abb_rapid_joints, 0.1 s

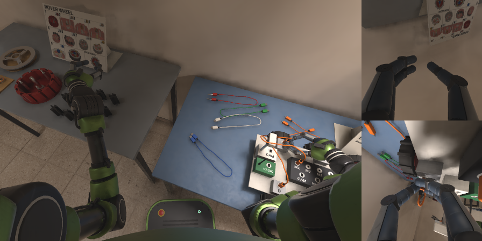R joints 71 0 101 72 -81 149, 387 -494 931, 55 53 -65, -83 45 -34, 0, tips 0 -10 144, 12 -5 141, -12 11 146. L joints 11 1 123 -40 -38 -86, 647 343 1155, 96 -3 -27, 14 90 40, 21, tips 0 20 145, 12 -18 146, -12 -19 147. Torso joints 658. Base. Head -1 60. Camera 97 -1 1647, 50 -1 -87, -3 -100 0
T_ROB_R: MoveAbsJ [70.8,0.0,100.7,71.6,-81.4,149.2], vmax, fine, tool0;
T_ROB_R: g_MoveTo 0.0;
T_ROB_R: Set_thumb [0.0,-10.4,144.5];
T_ROB_R: Set_index [11.5,-5.1,140.9];
T_ROB_R: Set_middle [-11.5,11.1,145.7];
T_ROB_L: MoveAbsJ [10.7,0.7,123.3,-40.1,-37.8,-86.5], vmax, fine, tool0;
T_ROB_L: g_MoveTo 21.2;
T_ROB_L: Set_thumb [0.0,19.7,145.4];
T_ROB_L: Set_index [11.5,-18.3,146.4];
T_ROB_L: Set_middle [-11.5,-18.9,146.6];
Set_torso [658.3];
Set_base [0.0,0.0,0.0];
Set_head [-1.5,60.0];

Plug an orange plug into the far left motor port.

T_ROB_R: MoveAbsJ [70.3,-0.3,100.1,71.1,-80.7,148.6], vmax, fine, tool0;
T_ROB_R: Set_thumb [0.0,11.6,132.9];
T_ROB_R: Set_index [11.5,-11.8,136.7];
T_ROB_R: Set_middle [-11.5,-13.8,133.7];
T_ROB_L: MoveAbsJ [10.6,0.9,123.3,-40.2,-38.0,-86.5], vmax, fine, tool0;
T_ROB_L: g_MoveTo 21.0;
T_ROB_L: Set_thumb [0.0,18.9,145.6];
T_ROB_L: Set_index [11.5,-17.7,146.3];
T_ROB_L: Set_middle [-11.5,-18.6,146.5];
